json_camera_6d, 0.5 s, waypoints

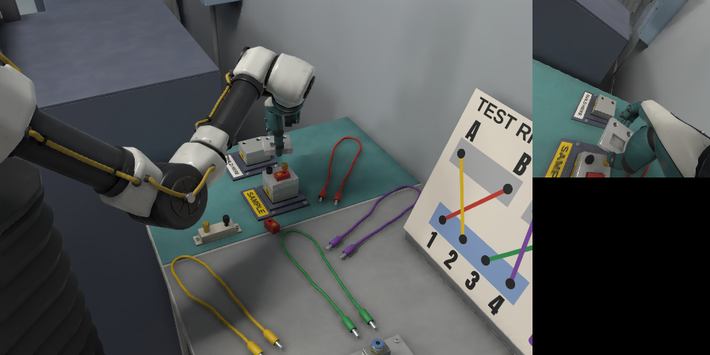R 22 -78 1099, 2 80 60, -12 -59 79, 50, tips 15 14 124, 23 79 125, 6 79 125, -10 43 56, -22 42 51. Base. Camera 717, -3 -79 -61
{"arm": {"position": [0.022, -0.078, 1.099], "rotation": [-0.992, 0.093, -0.085, -0.124, -0.594, 0.795], "gripper": 0.050, "thumb": [0.015, 0.014, 0.124], "index": [0.023, 0.079, 0.125], "middle": [0.006, 0.079, 0.125], "ring": [-0.010, 0.043, 0.056], "little": [-0.022, 0.042, 0.051]}, "base": [0.000, 0.000, 0.000]}

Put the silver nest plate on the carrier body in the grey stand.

{"arm": {"position": [-0.031, -0.102, 1.184], "rotation": [-0.923, 0.253, -0.292, -0.385, -0.550, 0.741], "gripper": 0.036, "thumb": [0.016, 0.028, 0.123], "index": [0.023, 0.072, 0.124], "middle": [0.006, 0.070, 0.123], "ring": [-0.010, 0.044, 0.055], "little": [-0.021, 0.041, 0.052]}, "base": [0.000, 0.000, 0.000]}
